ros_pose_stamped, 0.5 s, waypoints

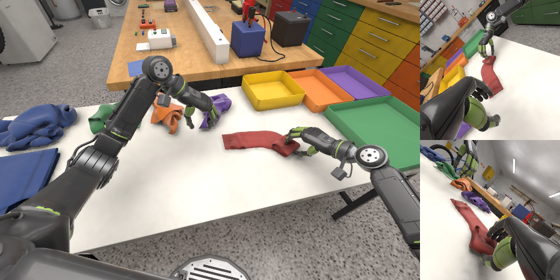R 561 -202 36, 32 37 -87, 57 66 48, 40, tips 15 19 124, 21 74 126, 4 74 125, -12 75 122, -27 77 110. L 518 131 124, 0 0 -100, -29 96 0, 45, tips 15 -17 125, 21 -76 125, 4 -77 125, -13 -78 122, -27 -80 109. Base. Head 11 49. Camera 99 15 546, 64 13 -76, 20 -98 0
right_pose: {position: {x: 0.5607, y: -0.2019, z: 0.0358}, orientation: {x: 0.339, y: 0.907, z: 0.235, w: 0.087}}
right_gripper: {position: 0.0398}
right_thumb: {thumb_x: 0.0147, thumb_y: 0.0193, thumb_z: 0.1242}
right_index: {index_x: 0.0209, index_y: 0.0739, index_z: 0.1257}
right_middle: {middle_x: 0.0040, middle_y: 0.0744, middle_z: 0.1252}
right_ring: {ring_x: -0.0123, ring_y: 0.0751, ring_z: 0.1219}
right_little: {little_x: -0.0271, little_y: 0.0768, little_z: 0.1095}
left_pose: {position: {x: 0.5176, y: 0.1311, z: 0.1236}, orientation: {x: 0.147, y: -0.989, z: 0.000, w: 0.001}}
left_gripper: {position: 0.0451}
left_thumb: {thumb_x: 0.0149, thumb_y: -0.0167, thumb_z: 0.1246}
left_index: {index_x: 0.0208, index_y: -0.0765, index_z: 0.1254}
left_middle: {middle_x: 0.0041, middle_y: -0.0770, middle_z: 0.1254}
left_ring: {ring_x: -0.0126, ring_y: -0.0777, ring_z: 0.1219}
left_little: {little_x: -0.0274, little_y: -0.0796, little_z: 0.1092}
base: {forward: 0.0000, left: 0.0000, turn_left: 0.000}
head: {pan: 0.200, tilt: 0.855}

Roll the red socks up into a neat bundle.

right_pose: {position: {x: 0.5611, y: -0.2011, z: 0.0285}, orientation: {x: 0.338, y: 0.905, z: 0.243, w: 0.091}}
right_gripper: {position: 0.0393}
right_thumb: {thumb_x: 0.0148, thumb_y: 0.0212, thumb_z: 0.1242}
right_index: {index_x: 0.0209, index_y: 0.0724, index_z: 0.1257}
right_middle: {middle_x: 0.0041, middle_y: 0.0747, middle_z: 0.1252}
right_ring: {ring_x: -0.0123, ring_y: 0.0716, ring_z: 0.1219}
right_little: {little_x: -0.0271, little_y: 0.0734, little_z: 0.1095}
left_pose: {position: {x: 0.5152, y: 0.1372, z: 0.1235}, orientation: {x: 0.147, y: -0.989, z: -0.001, w: 0.002}}
left_gripper: {position: 0.0450}
left_thumb: {thumb_x: 0.0149, thumb_y: -0.0166, thumb_z: 0.1246}
left_index: {index_x: 0.0208, index_y: -0.0761, index_z: 0.1254}
left_ring: {ring_x: -0.0127, ring_y: -0.0780, ring_z: 0.1219}
left_little: {little_x: -0.0273, little_y: -0.0803, little_z: 0.1092}
